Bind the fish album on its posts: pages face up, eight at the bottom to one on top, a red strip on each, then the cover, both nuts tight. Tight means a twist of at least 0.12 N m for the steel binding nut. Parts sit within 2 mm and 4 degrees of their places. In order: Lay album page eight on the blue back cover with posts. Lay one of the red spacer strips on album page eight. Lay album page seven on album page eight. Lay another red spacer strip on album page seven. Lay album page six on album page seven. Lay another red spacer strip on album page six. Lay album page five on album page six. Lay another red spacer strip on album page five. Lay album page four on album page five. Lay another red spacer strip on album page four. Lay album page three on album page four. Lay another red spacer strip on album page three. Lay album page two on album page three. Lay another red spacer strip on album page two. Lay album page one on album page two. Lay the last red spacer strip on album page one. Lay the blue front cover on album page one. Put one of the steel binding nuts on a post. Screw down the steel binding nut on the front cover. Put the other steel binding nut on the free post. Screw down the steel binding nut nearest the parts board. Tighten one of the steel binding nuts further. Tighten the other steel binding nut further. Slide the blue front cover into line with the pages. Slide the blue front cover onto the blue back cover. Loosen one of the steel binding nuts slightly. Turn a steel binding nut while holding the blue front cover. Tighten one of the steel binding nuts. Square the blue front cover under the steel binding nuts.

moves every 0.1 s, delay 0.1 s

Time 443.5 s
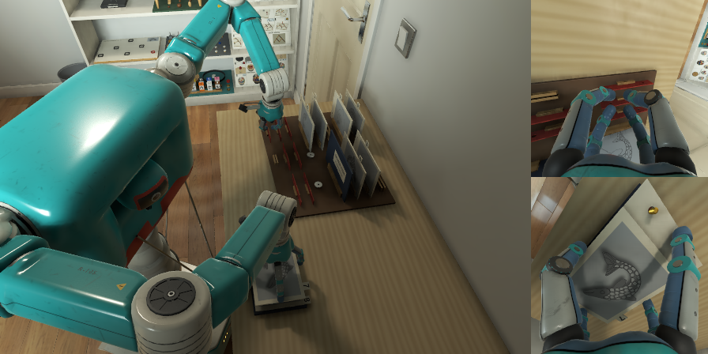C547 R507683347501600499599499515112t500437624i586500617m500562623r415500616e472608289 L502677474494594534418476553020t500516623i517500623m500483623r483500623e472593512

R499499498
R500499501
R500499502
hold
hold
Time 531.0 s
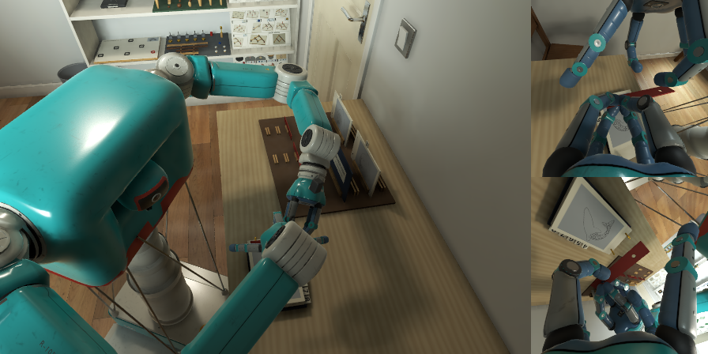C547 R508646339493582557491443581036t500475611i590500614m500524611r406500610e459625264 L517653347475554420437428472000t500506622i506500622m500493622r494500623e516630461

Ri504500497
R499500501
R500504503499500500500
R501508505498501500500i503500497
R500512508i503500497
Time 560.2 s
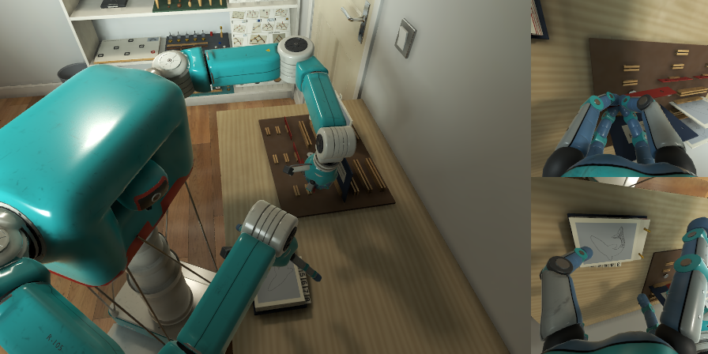C547 R508655339508593537548464580087t500446623i596500608m500547623r404500608e460625266 L532666398489595528415476548000t500506622i506500623m500493622r493500622e519606453

R501480496512467491500t500508500m500486489 L489475465485476511500
R500487501510471492500t500508498m500488492 L490489468485475512500
R499495504507480495500t500508496m500490496 L490496470484474512500
R499501505504489497500t500510493m500497499 L490497470484474512500
Rt500512490m500497500 L490497470485475512500
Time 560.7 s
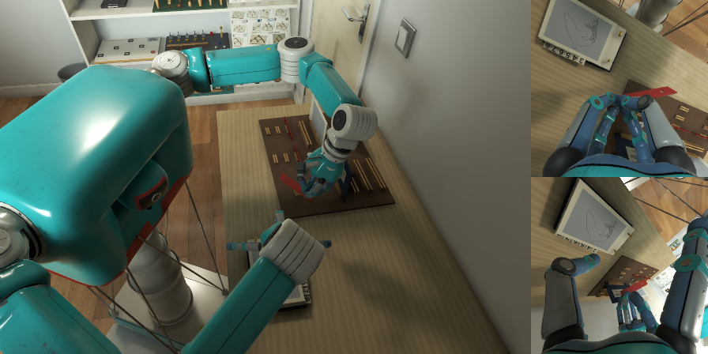C547 R508646338495583556495444583056t500459621i596500608m500528612r404500608e459628266 L526655379464593491407466515000t500506622i506500623m500493622r494500622e519607452

R499499502t500512492m500498500 L490498470484475511500
R499499501500500500500t500509495 L490498470484475511500
Rt500501502i499500501m500495498r501500501 L489498471484475512500e497516514
Rt500501501i496500503m500488494r504500503 L489498470484475512500
Rt500498499i500500499m500501500r500500499 L489498471485475511500
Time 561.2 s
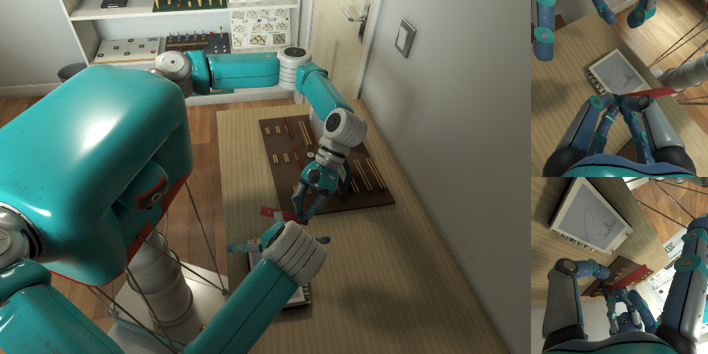C547 R508646339494582557491443582038t500474612i596500608m500524611r404500608e459629266 L520654361461575446418445485000t500506622i506500623m500493622r494500622e518617458

Rt500504497i501500499m500502501r499500499 L490498475487479509500
Rt500502499m500506503 L492499480489483507500
L495499488493490505500
L498499495497496502500
Rm500501500
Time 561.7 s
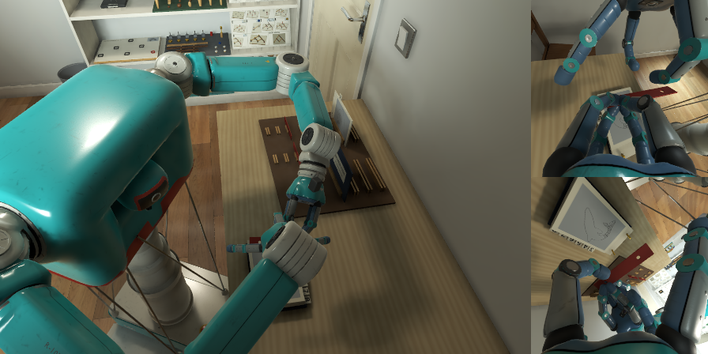C547 R508646339494582557491443582035t500475612i596500608m500524611r404500608e459629266 L516653348474555420436429472000t500506622i506500622m500493622r494500622e517623462

L498499500
hold
hold
R498503503499502501500t500500499
R497507507498503502500
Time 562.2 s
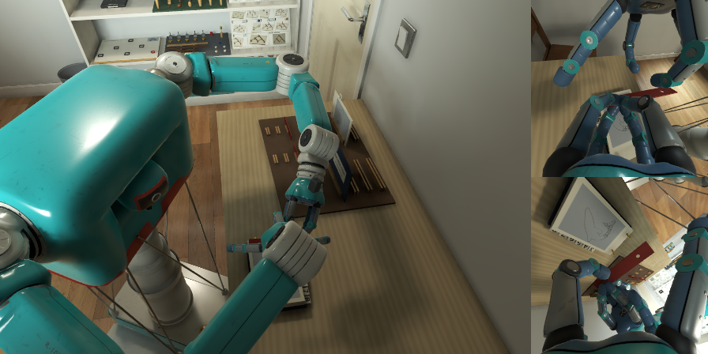C547 R508646339494582557491443582036t500475612i596500608m500525611r404500608e459629266 L516653347474554420436428472000t500506622i506500622m500493622r494500622e517623462

R497511510498502502500
R497513510498502501500t500504500m500496500
R498509507499501501500t500505500m500495500
R499504503m500495500 Lt500480485i469500471
R499501501t500504500m500495500
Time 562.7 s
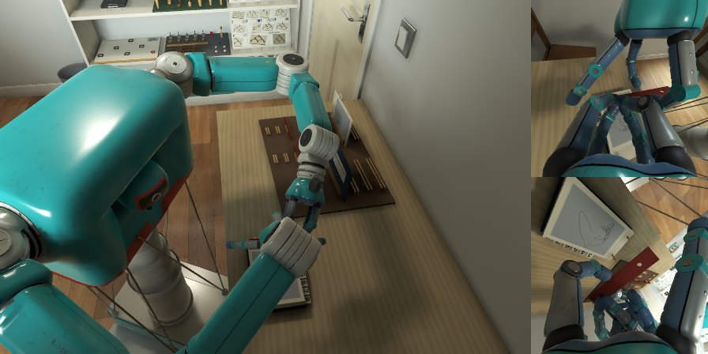C547 R507652343493584554496445584031t500478611i596500608m500522611r404500608e460631268 L516653347474554420436428472000t500506622i506500622m500493622r494500622e517623462

Rm500495500
Rt500503500m500495500
Rt500504500m500495500
Rt500504500m500495500
Rt500504500m500495500
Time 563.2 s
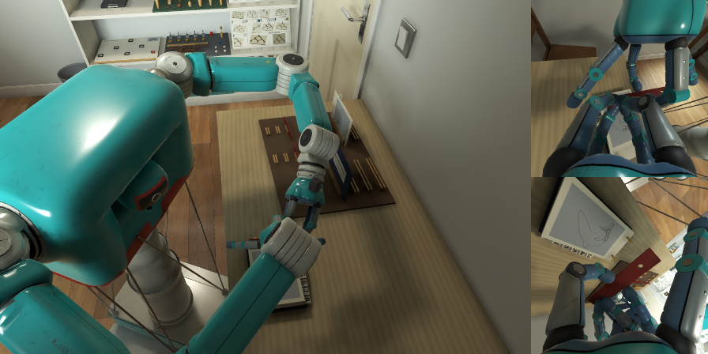C547 R507653344493584554496445584019t500483611i596500608m500515611r404500608e460632269 L516653347475554420436428472000t500506622i506500622m500493622r494500622e517623462

Rt500500499m500498498
Rt500502498i498500502m500495496r502500502
Rt500505496i495500504m500492494r505500504 Lt500485490i475500480m501525480r525500481
Ri495500504m500491494r505500504 Lt500495497i490500495m500510495r509500495
Rt500506496i495500504m500490494r505500504 L499498501t500501500i501500500m500499500r499500500
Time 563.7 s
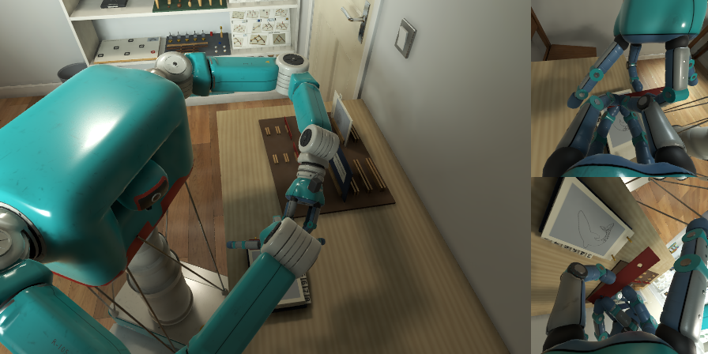C547 R507653343493584554496445584017t500484611i595500610m500514611r405500610e460632268 L516653347475554420436428472000t500506622i506500622m500493623r493500622e517623462

Ri495500504r505500504 Lt500502500i502500500m500498500r498500500
Ri495500504r505500504 Lt500503499i503500499m500497499r497500499
Ri494500504r506500504 Lt500503499i503500499m500497499r497500499
Ri494500504r506500504 Li503500500m500497500
Ri494500504r506500504 Lt500502500r498500500
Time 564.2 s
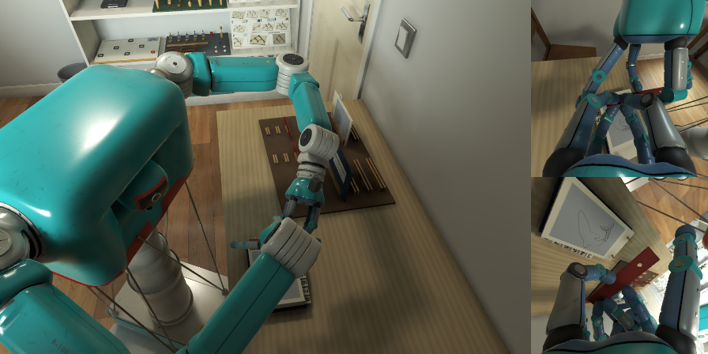C547 R507653343493584554496445584017t500484611i587500616m500514612r413500616e460632268 L516653347474554420436428472007t500510622i510500622m500490622r490500622e517623462

Ri494500503r506500503 L500498501t500500501m500499500
L501494506t500501501i502500500m500499500r498500501
L504490514t500501501m500499500
Ri496500502r504500502 L507485529500501499500t500502501
R499499502 L511482543501502498500
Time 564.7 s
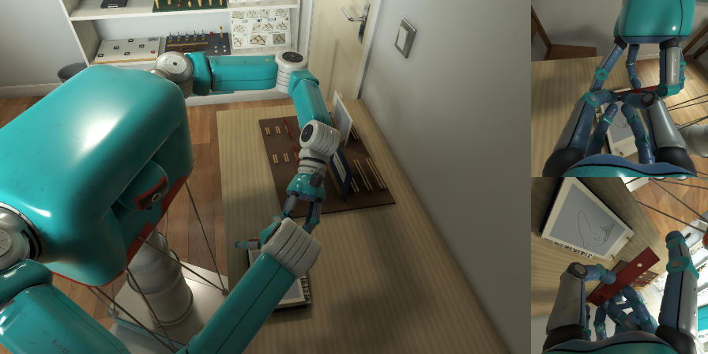C547 R507653343493584554496445584017t500484611i579500620m500514612r421500620e460632268 L517651350474554420436428472011t500512622i512500623m500488623r487500623e516622464

R499503509496499499500 L515486554503506495500
R498510517490498498500 L517492559505511492500t500505500i505500500m500495500r495500500e485490533
R498520531482497497500 L518497561507514491500t500505500e486487528
R497529543475496495500 L518499560508515490500i505500501
R497535548472496495500 L519501560508515489500
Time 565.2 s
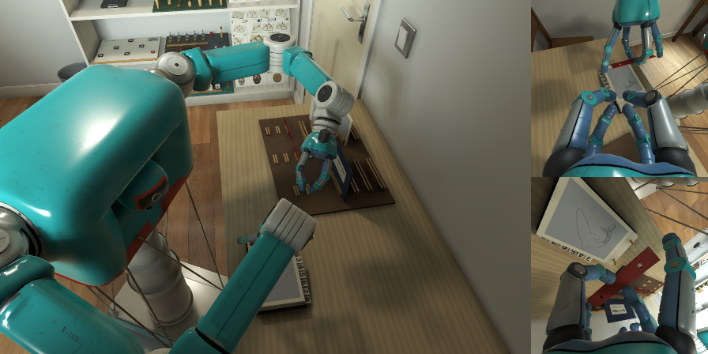C547 R507659351494591541492459591017t500484611i576500622m500514612r424500622e465629276 L526646379470563428425438477019t500516623i516500622m500484623r484500623e509617483

R496536546473496495500 L518501560508516488500
R497532533481496496500 L518500559508516488500
R498524519489498497500 L518501558508515489500
R499514508495499498500 L518501558508515489500
R499504503 L518501559508515488500e490489511
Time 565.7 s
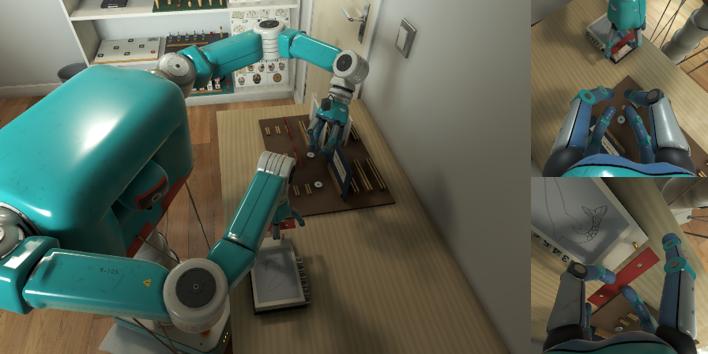C547 R506677370499600501484499599017t500484611i576500622m500514612r424500622e474626305 L536648413467579448409458494022t500518623i518500623m500482623r482500623e502612492

R499499501500500500500 L518501559508515488500e490488510
L517501559509516488500e492490508
L517501559508516488500e492493508
L518501559508515488500e491492508
R499498500 L517501559508515488500
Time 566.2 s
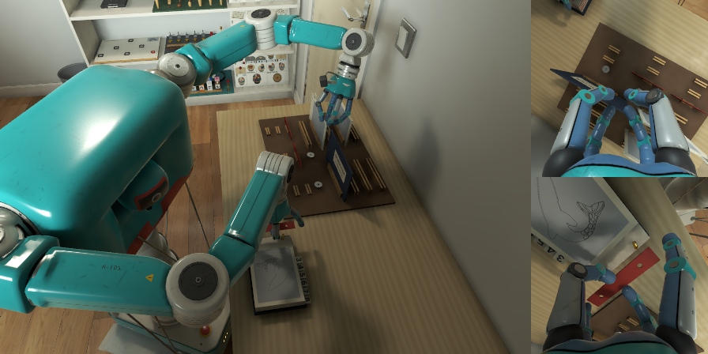C547 R506679371500600500484500599017t500484611i576500622m500514612r424500622e474626307 L546650447474592470404478517022t500518623i518500623m500482623r482500623e497607498

L517500558508515489500
L518501559509515489500
L518502560509516488500
L517506558508515488500
L515510554507514489500
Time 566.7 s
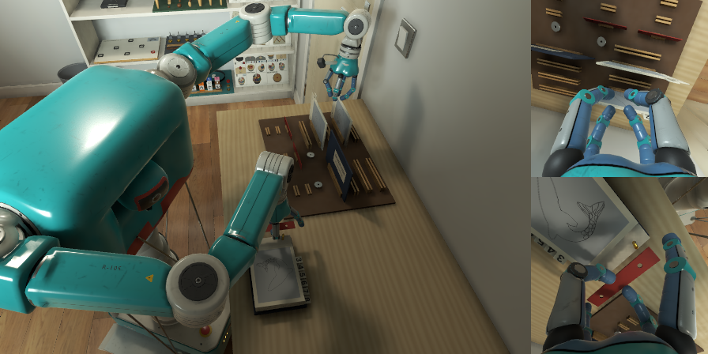C547 R506679371500600500484500599017t500484611i576500622m500514612r424500622e474626306 L557651480488599490410493542022t500518623i518500623m500482623r482500623e492604502

L512511541506511491500
L508509527504507494500
L503504513502504497500
L500500504501501499500
hold
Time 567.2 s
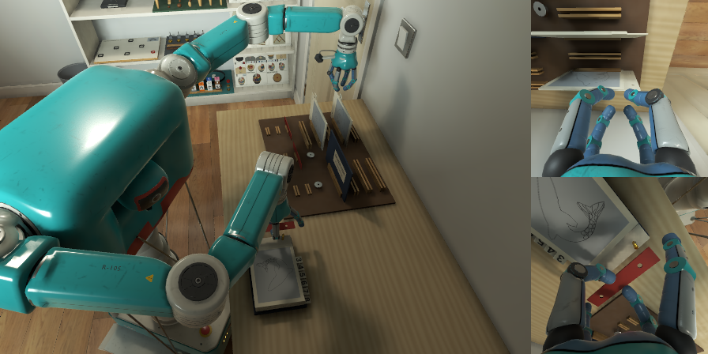C547 R506679371500600500484500599017t500484611i576500622m500514612r424500622e474626306 L563657500500600499418501557022t500518623i518500623m500482623r482500623e490605504

hold
R498500497
R497502494501501500500
R496504492
R495504491501501499500
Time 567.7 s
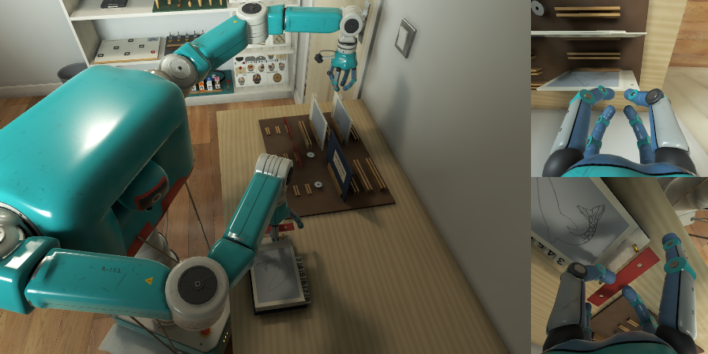C547 R505680369500600500485500599017t500484611i576500622m500514612r424500622e474627305 L563657500500600500418500557022t500518623i518500623m500482623r482500623e490605504

R496503493
R498501496
R499500498
R500500499
R500500501
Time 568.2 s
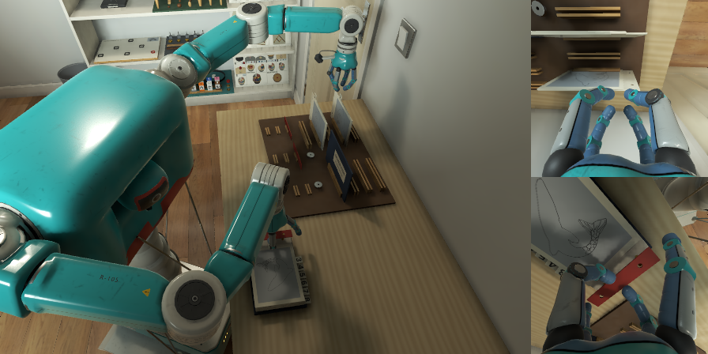C547 R504682366500600501486499599017t500484611i576500622m500514612r424500622e473629301 L563657500500600500418500557022t500518623i518500623m500482623r482500623e490605504

R499499504
R499499502
R499499498
R499499499
R498499502
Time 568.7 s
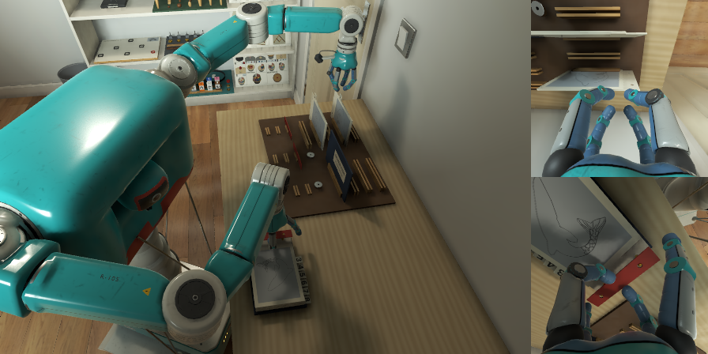C547 R504682366500600501485499599017t500484611i576500622m500514612r424500622e473629301 L563657500500600500418500557022t500518623i518500623m500482623r482500623e490605504

R498499500
R499499497
R500499498
R500500500
R500500501
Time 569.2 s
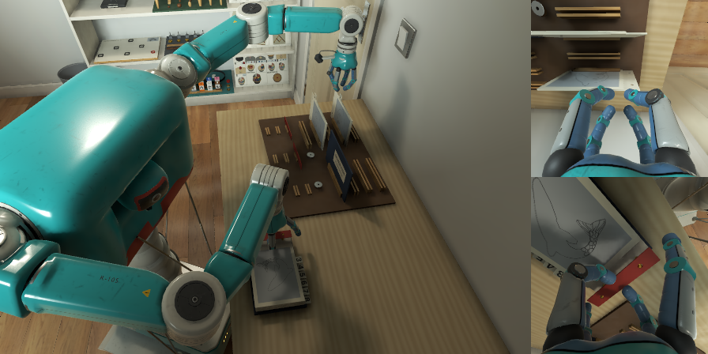C547 R504683366500600501485499599017t500484611i576500622m500515612r424500622e473630301 L563657500500600500418500557022t500518623i518500623m500482623r482500623e490605504

hold
hold
hold
R499500500e500498500
R499503500e500498500
R500503499
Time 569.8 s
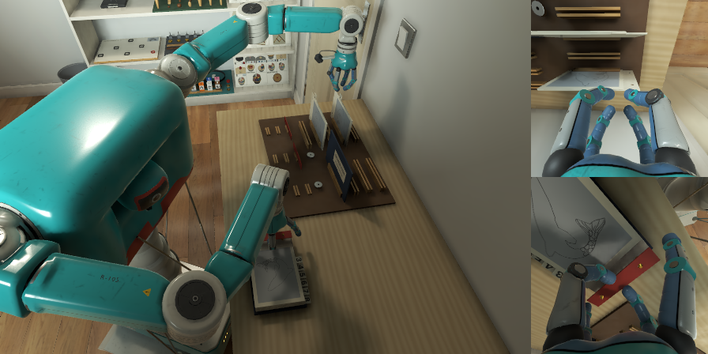C547 R504684367500600501485499599017t500484611i576500622m500514612r424500622e473629301 L563657500500600500418500557022t500518623i518500623m500482623r482500623e490605504

R501501499
R500500501
R499499502
R499499500
R499499498
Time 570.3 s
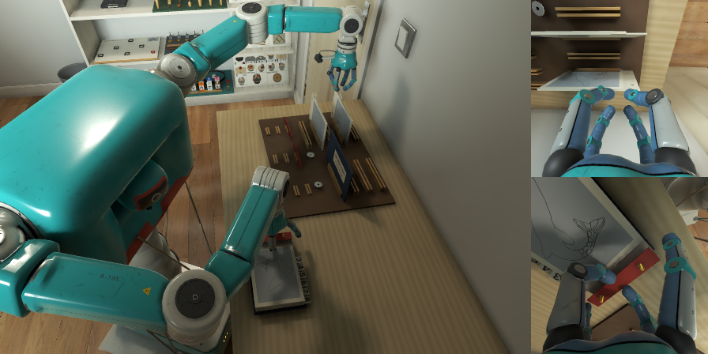C547 R504685367500600501486499599017t500484611i576500622m500514612r424500622e473630301 L562657500500600500418500557022t500518623i518500623m500482623r482500623e490605504

R499500500
R498500502
R498499500
R499498498
R500499499
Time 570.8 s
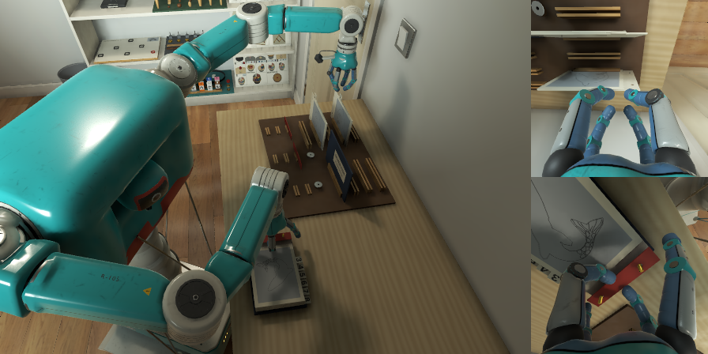C547 R504686367500600501486499599017t500484611i576500622m500514612r424500622e473630301 L563657500500600500418500557022t500518623i518500623m500482623r482500623e490605504

R500499500
R500499501
hold
hold
hold
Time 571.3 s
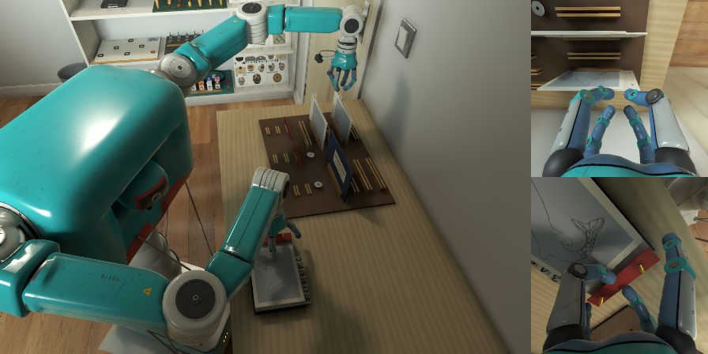C547 R504686367500600501486499599017t500484611i576500622m500514612r424500622e473630301 L563657500500600500418500557022t500518623i518500623m500482623r482500623e490605504

R499500500t500509494i502500499m500484488r498500499 L499505500
R499502500m500485489 L498513499
Rt500503498i501500500m500494497r499500500 L498519499501500501500
R500500500t500499500i499500500m500501500r501500500 L499520500t500496500i495500500m500503500r504500500
Rt500497500m500502500 L499514500t500495500m500504501r505500500
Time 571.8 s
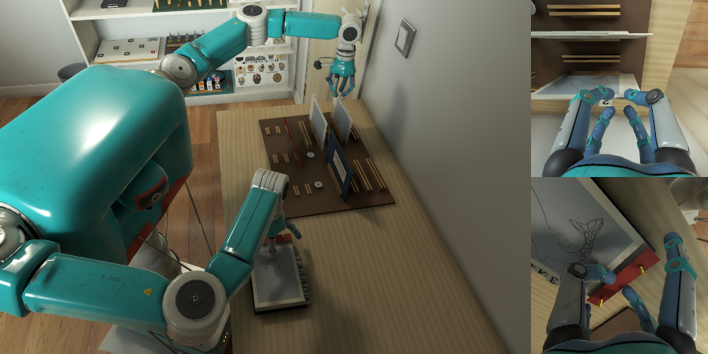C547 R504687366500600501486499599017t500484611i578500621m500514612r422500621e473631301 L562664500499600501418499557022t500518623i518500623m500482623r482500623e490607504

R499498500t500496500m500504500 L499507501t500495500i494500500r505500500
R499492500t500493500i505500498m500509500r495500498 Lt500495500i494500500m500505500r505500500
R499484500501501500500t500493500i510500495m500509499r490500495 Lt500495500i494500500m500506500r505500500
R500470497504505499500i512500493r488500493 Lt500495500i494500500m500506500r505500500
R500458493507510498500t500499500i511500493m500503499r489500493 L499496500t500498500i493500500m500506500r502500500
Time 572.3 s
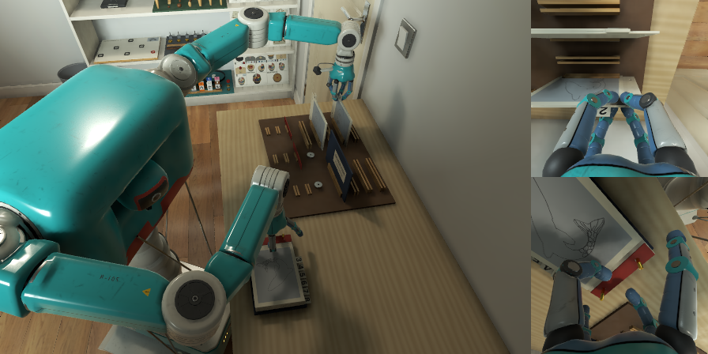C547 R504683366500600503487497599033t500476611i582500619m500522611r418500619e473629301 L562668500499600501418499557009t500510623i511500624m500488624r488500624e490609504

R500456488512518496500t500493501i511500492m500509501r489500492 L499490499t500495497i491500495m500509495r508500495
R500460484518525494500t500490506i508500493m500516510r492500494 L498480500t500485490i478500484m500522484r522500485
R501461481521529493500t500480511i505500495m500523512r495500495 L497463500t500478483i469500472m500532473r532500474
R501460481522531494500t500475510i503500497m500525509r497500497 L497449499t500477483i467500470m500532471r532500473
R500460481522531494500t500474506i502500499m500527504 L496443500t500478484i468500472m500532472r531500474
